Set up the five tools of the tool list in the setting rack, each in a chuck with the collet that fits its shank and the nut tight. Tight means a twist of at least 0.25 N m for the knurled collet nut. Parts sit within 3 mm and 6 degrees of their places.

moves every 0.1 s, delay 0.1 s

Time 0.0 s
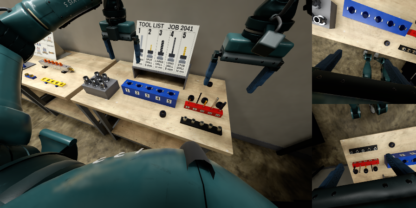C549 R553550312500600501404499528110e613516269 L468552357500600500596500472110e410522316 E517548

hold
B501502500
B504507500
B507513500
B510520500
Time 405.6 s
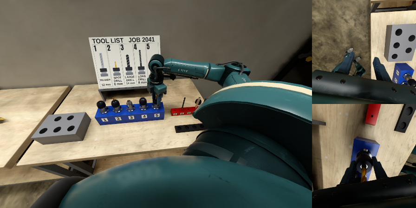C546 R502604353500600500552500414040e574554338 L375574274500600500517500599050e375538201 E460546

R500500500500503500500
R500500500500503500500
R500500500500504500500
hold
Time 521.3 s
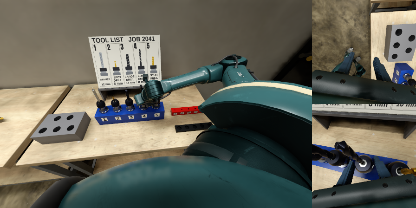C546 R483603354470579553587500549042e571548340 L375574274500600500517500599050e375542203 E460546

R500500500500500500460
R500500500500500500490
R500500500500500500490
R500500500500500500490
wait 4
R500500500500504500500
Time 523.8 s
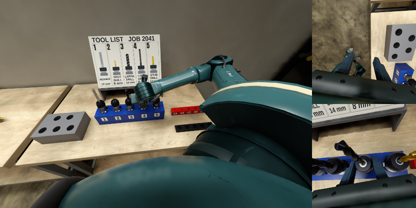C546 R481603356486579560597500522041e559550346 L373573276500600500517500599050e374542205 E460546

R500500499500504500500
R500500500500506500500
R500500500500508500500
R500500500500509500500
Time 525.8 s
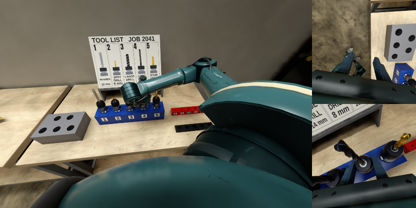C546 R484603354509579561599500485041e548552345 L375573274500600500517500599050e375542203 E460546

R500500500500504500500e494497501
hold
hold
hold
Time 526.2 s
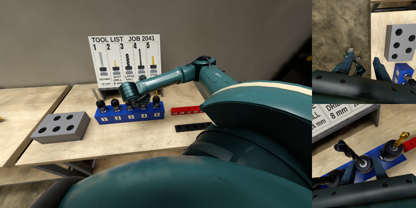C546 R482603356511579560598500483041e545551348 L373573276500600500517500599050e374542205 E460546

hold
R500500500500502500514
R500500500500501500511
hold
hold
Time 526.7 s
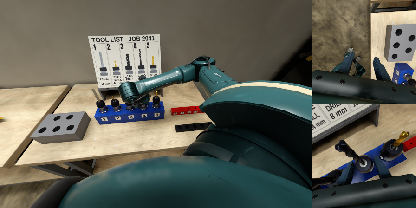C546 R482603356511579560598500482052e545551348 L373573276500600500517500599050e374542205 E460546

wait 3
R500498498
R500496496e497493501
R500492493e496486502
R501489491e495483502
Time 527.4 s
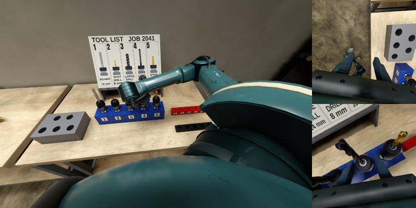C546 R482602354511579560598500482052e544549348 L373573276500600500517500599050e374541205 E460546

R502486488e494482502
R502482486e493481502 Le500500500
R502477484e492475501
R503474484499500500505e494469500 Le500498500
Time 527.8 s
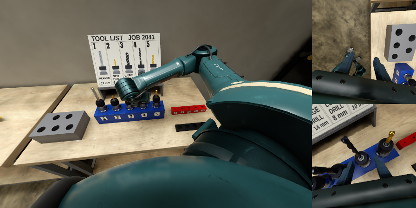C546 R483593349511579560598500482052e542538349 L373572276500600500517500599050e374539205 E460546

R505471487495499500500e504465498
R506469491490498501510e516466496
R507467495488497502500
R507466497488497502506
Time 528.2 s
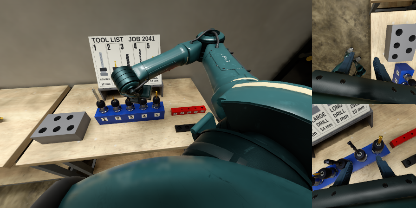C546 R485582344509584553599500484062e547527348 L373574276500600500517500599050e374542205 E460546

R509469499487496501500
R511469502487496501505
R519474504488497501500
R526481506490498501504
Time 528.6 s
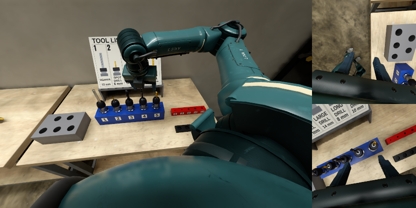C546 R491569342505593537599499490073e561525343 L375574274500600500517500599050e376542203 E460546

R531491507492498501500
R533498509494498500504
R534502509494499500500
R534502509494499500503
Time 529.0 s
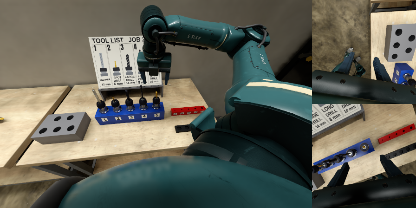C546 R505565345502597526600499493081e577529337 L375574274500600500517500599050e376542203 E460546

R535501509494499500500
R536501509495499500504
R536502509495499500500
R535502509494498500504
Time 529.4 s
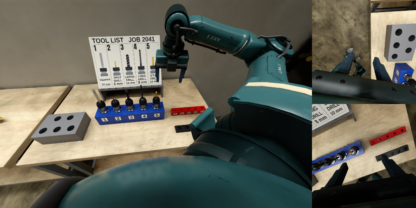C546 R520566349501598517600500495088e591534328 L375574274500600500517500599050e376542203 E460546

R534501509494498500500
R533501508494499500503
R532502508495499500500e514512485
R531502508495499499503 Le500499500
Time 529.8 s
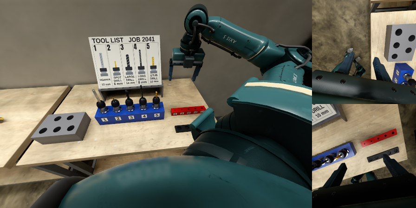C546 R535567353500600508600500497095e599539320 L375574274500600500517500599050e375543203 E460546

R528501508495499499500e509509489
R524501507496499500500 Le500498499
R520501506497499500500e505508493
R515499505498500500500 Le500497499
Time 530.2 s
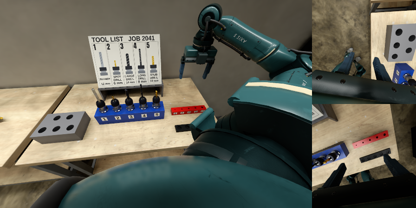C546 R544566358500600502600500499098e601540318 L373573276500600500517500599050e374542205 E460546

R511500504e501505498
R507500503499500500505
hold
hold
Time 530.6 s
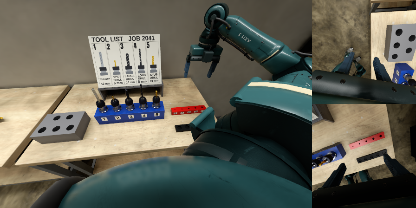C546 R549566360500600499600500499103e602541317 L373573276500600500517500599050e374542205 E460546

R500500500500500500497
R500500500
hold
hold
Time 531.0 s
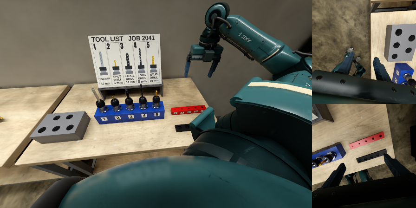C546 R549566360500600499600500499100e602541317 L373573276500600500517500599050e374542205 E460546

hold
hold
hold
hold
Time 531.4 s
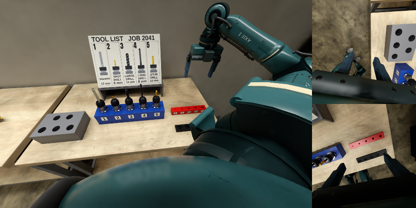C546 R549566360500600499600500499100e602541317 L373573276500600500517500599050e374542205 E460546

hold
hold
hold
hold
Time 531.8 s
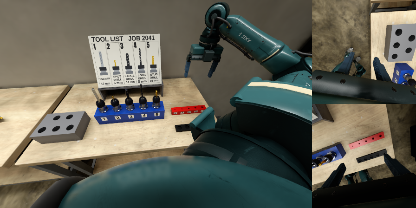C546 R549566360500600499600500499100e602541317 L373573276500600500517500599050e374542205 E460546

done
